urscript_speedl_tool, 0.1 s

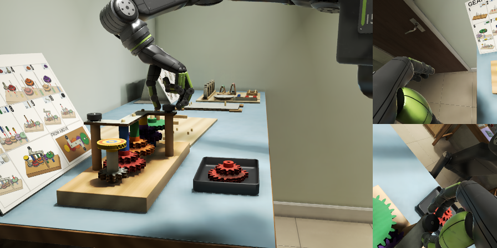R -41 135 877, 0 100 -1, 99 0 14, 33, tips 15 22 124, 24 71 125, 6 71 125, -10 40 66, -21 39 60. L 32 -164 588, 0 100 0, 93 0 36, 96, tips 15 12 123, 21 -106 124, 4 -106 125, -13 -107 122, -28 -104 102. Base. Camera 1108, 0 20 98, 100 0 0

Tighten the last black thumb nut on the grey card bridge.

speedl(in_tool([-0.003, 0.000, 0.001, 0.00, 0.01, -2.05]), a=5) # right
rq_move(167) # right
set_thumb([0.000, 0.000, 0.000]) # right
set_index([0.000, 0.000, 0.000]) # right
set_middle([0.000, 0.000, 0.000]) # right
set_ring([0.000, 0.000, 0.000]) # right
set_little([0.000, 0.000, 0.000]) # right
speedl(in_tool([0.000, 0.000, 0.000, 0.00, 0.00, 0.00]), a=5) # left
rq_move(0) # left
set_thumb([0.000, 0.000, 0.000]) # left
set_index([0.000, 0.000, 0.000]) # left
set_middle([0.000, 0.000, 0.000]) # left
set_ring([0.000, 0.000, 0.000]) # left
set_little([0.000, 0.000, 0.000]) # left
set_base([0.000, 0.000, 0.00])
